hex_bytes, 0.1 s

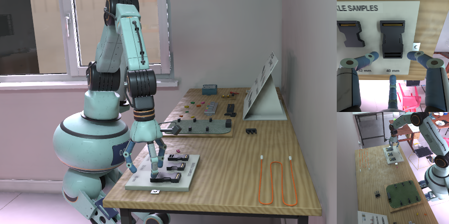R -79 434 1133, 2 100 0, -66 2 -75, 73, tips 0 -44 147, 38 22 146, -39 23 147. Base. Camera 482, -1 23 97, 100 5 0

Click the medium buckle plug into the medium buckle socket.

8008107D68027EE8047D3800800800800800800800800800800800800
